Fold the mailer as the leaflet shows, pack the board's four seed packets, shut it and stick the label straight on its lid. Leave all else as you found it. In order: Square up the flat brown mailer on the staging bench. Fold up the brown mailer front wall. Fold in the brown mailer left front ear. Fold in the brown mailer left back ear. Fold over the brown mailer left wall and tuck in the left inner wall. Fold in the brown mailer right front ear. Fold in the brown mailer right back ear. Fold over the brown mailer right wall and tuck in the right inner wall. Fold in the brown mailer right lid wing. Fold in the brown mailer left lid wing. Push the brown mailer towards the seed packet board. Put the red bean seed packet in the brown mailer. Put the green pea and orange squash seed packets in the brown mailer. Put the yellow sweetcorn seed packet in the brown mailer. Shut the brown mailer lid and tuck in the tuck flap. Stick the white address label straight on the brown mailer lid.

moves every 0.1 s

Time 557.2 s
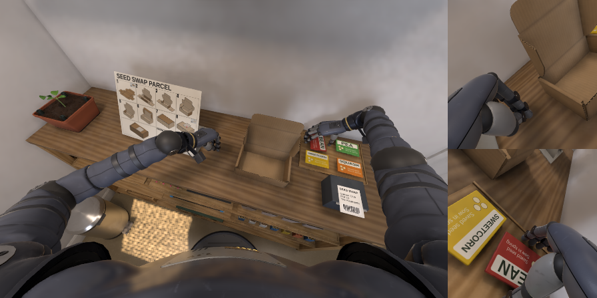C556 R620656363503600506402501522094t516492624i521601625m504602626r487602622l472599605e609585292 L498633338529595508439525425000t512450621i521453624m505447625r487450621l472447609e398600278 E500556

R500502500
R500502500
R500502500
R500503500
R500504500
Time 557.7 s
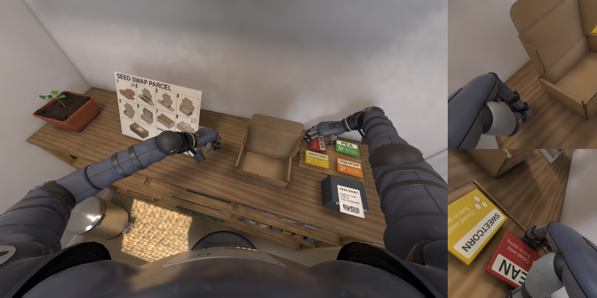C556 R620656363502600507402501522094t516492624i521601625m504602625r487602622l472599605e607584295 L498633338529595508439525425000t512450621i521453624m505447625r487450621l472447609e398600279 E500556

R500500500m501499500
hold
R500500500
hold
hold
hold
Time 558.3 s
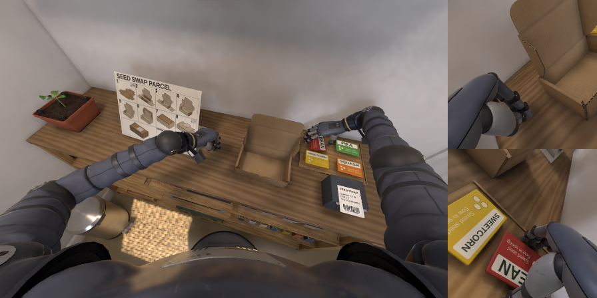C556 R620656363502600506402501522093t516492624i521601625m504601625r487602622l472599605e608584293 L498633338529595508439525425000t512450621i521453624m505447625r487450621l472447609e398600278 E500556

Rt499503500i500498500r500495500l500498501
R500499500t500507501i500497500m500498500r500493500l500497502
Rt500511502i499494501m500496500
Rt500515502i499492502m500494501r500496500l500497501
Rt500513501i500493501m500495500r500497500l500498501
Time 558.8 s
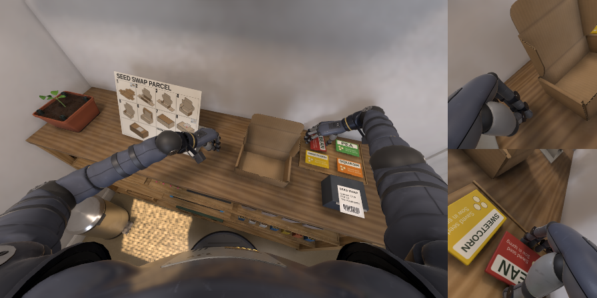C556 R620656363503600506402501522074t515506626i521594627m504596626r487594621l472595607e608584293 L498633338529595508439525425000t512450621i521453624m505447625r487450621l472447609e398600278 E500556

Rt500497498i500499499m500495500r500495500l500498501
Rt500489498i500505499m500496500r500495500l500492502
Ri500506499m499495500r500495500l500496501
Rm499495500r500495500l500496501
Rm500495500r500495500l500494500
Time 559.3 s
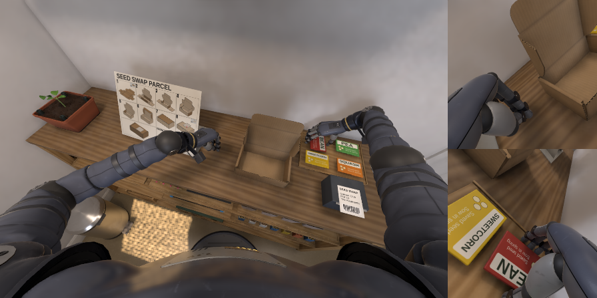C556 R620656363503600506402501522081t515497624i521598625m504589625r487587621l472589609e608584293 L498633338529595508439525425000t512450621i521453624m505447625r487450621l472447609e398600278 E500556

Rm500495500r500495500
Rm500495500r500495500l500495500
Rm500495500r500495500l500494500
Rm500495500r500495500l500494500
Rm500498500r500495500l500494500
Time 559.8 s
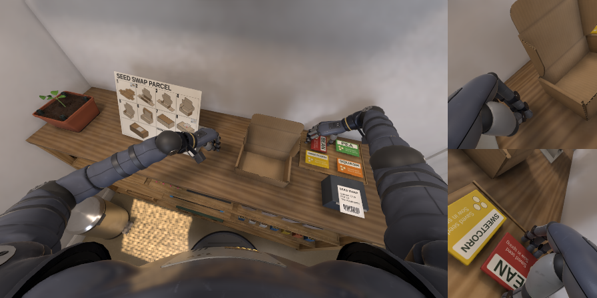C556 R620656363503600506402501522079t515497624i521598625m504583626r487580622l472577609e608584293 L498633338529595508439525425000t512450621i521453624m505447625r487450621l472447609e398600278 E500556

Rt500506501i500497501r500505500l500509500
R501499500t500513501i500494501m500498499
R501494500t500516501i500492501m500496499r500505500
R499488499t500512501m500494499
R498486497i500496500m500491498r500498500l500499500
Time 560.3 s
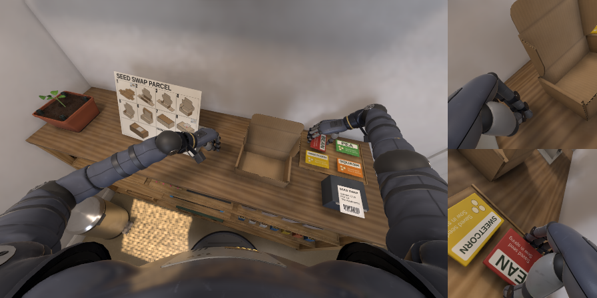C556 R620653363503600506402501522063t515508626i521591626m504580625r487585622l472587609e610585291 L498633338529595508439525425000t512450621i521453624m505447625r487450621l472447609e398600278 E500556

R498486497t500511500i500496500m500494499l500498500
R498486497i500494500m500498500l500497500
R498487497i500494500r500498500
R498492497t500509499i500493500m500497500
Rt500510499r500498500
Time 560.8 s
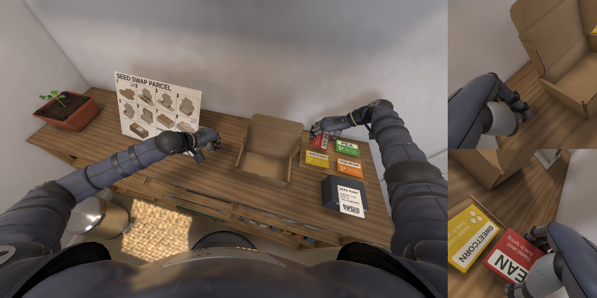C556 R619647361503600506402501522059t516509625i521589626m504577625r487582622l472585609e615587285 L498633338529595508439525425000t512450621i521453624m505447625r487450621l472447609e398600278 E500556

Rt500511499i500494500m500496500r500498500l500498500
Rt500512499i500493500m500496500
R499498500t500513499r500498500
R497488493501499500500i500493500r500498500l500498500
R494479485503499500500
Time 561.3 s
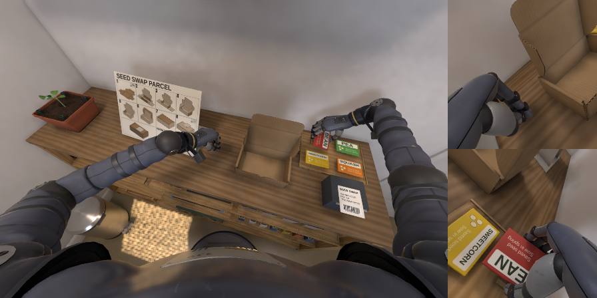C556 R618644359503600507402501521057t516509625i521587625m504575625r487579622l472583609e617588282 L498633338529595508439525425000t512450621i521453624m505447625r487450621l472447609e398600278 E500556

R490479478502500499500
R488485474501502499500r500498500l500498501
R487490472500503500500
R486493472499503501500
R486493472498503500500r500498500l501500500
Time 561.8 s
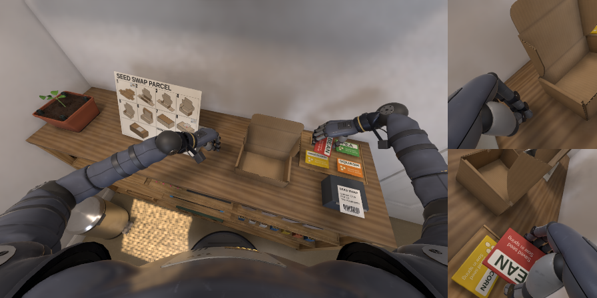C556 R611637345504600508403502525057t516509625i521587625m504575625r487577622l472583609e627590262 L498633338529595508439525425000t512450621i521453624m505447625r487450621l472447609e398600278 E500556

R486493471499503500500e516490470
R486495470499503500500
R486497470498503501500
R485499471498503501500
R484500471498503500500
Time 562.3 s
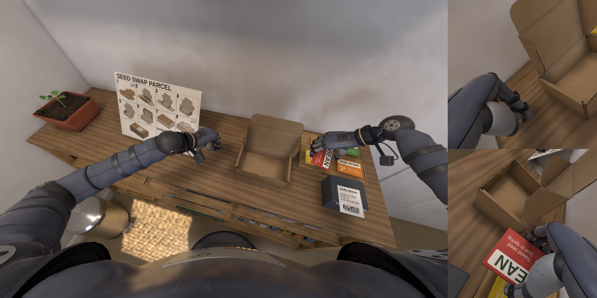C556 R603635329505600505405503531057t516509625i521587625m504575625r487576622l473584609e635584246 L498633338529595508439525425000t512450621i521453624m505447625r487450621l472447609e398600278 E500556

R484500471498503500500
R485499471498503501500m501497500r500501500l499500500
R486499471497503501500
R485499473497503500500e509470486
R479500478498503500500r500499500l500499500
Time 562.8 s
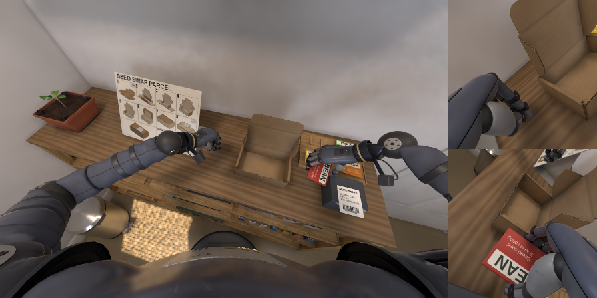C556 R594635314506600501407505536057t516509625i521587625m504575625r487577622l472584609e640571235 L498633338529595508439525425000t512450621i521453624m505447625r487450621l472447609e398600278 E500556

R473500483499504501500
R471501485499504501500
R471501486499504500500
R470501489500505500500
R470500494500506501500
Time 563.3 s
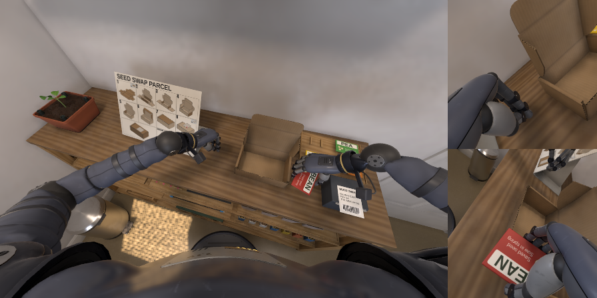C556 R578636306505600499410505544057t516509625i521587625m504575625r487576622l472584609e641568234 L498633338529595508439525425000t512450621i521453624m505447625r487450621l472447609e398600278 E500556

R469501499499507501500
R468501505500508500500
R468500507500509500500
R468500507500509500500
R470501507500509500500
